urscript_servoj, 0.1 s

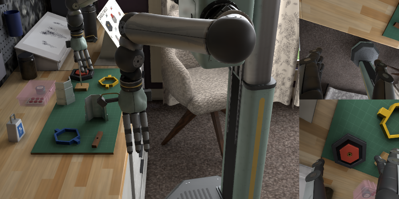R joints 101 60 -125 74 -67 12 -3, 538 -523 71, 0 0 -100, -31 95 0, 126, tips 0 -75 145, 23 100 132, 0 73 147, -23 103 129. L joints 137 69 -131 133 -82 14 -120, 379 340 215, 0 0 -100, 0 -100 0, 126, tips 0 76 145, 23 -74 147, 0 -74 147, -23 -74 147. Torso joints 686. Base. Camera 470 1270 841, -13 -86 -49, -99 17 -3
servoj([1.7695, 1.0479, -2.1784, 1.3002, -1.1669, 0.2067, -0.0459]) # right
rq_move(0) # right
set_thumb([0.000, -0.075, 0.145]) # right
set_index([0.023, 0.100, 0.132]) # right
set_middle([0.000, 0.073, 0.147]) # right
set_ring([-0.023, 0.103, 0.129]) # right
servoj([2.3884, 1.2017, -2.2816, 2.3294, -1.4363, 0.2410, -2.0979]) # left
rq_move(0) # left
set_thumb([0.000, 0.076, 0.145]) # left
set_index([0.023, -0.074, 0.147]) # left
set_middle([0.000, -0.074, 0.147]) # left
set_ring([-0.023, -0.074, 0.147]) # left
set_torso([0.686])
set_base([0.000, 0.000, 0.0000])

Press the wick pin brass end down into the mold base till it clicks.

servoj([1.7977, 1.0585, -2.1716, 1.3169, -1.1984, 0.2039, -0.0467]) # right
rq_move(25) # right
set_thumb([0.000, -0.065, 0.145]) # right
set_index([0.023, 0.102, 0.129]) # right
set_middle([0.000, 0.063, 0.147]) # right
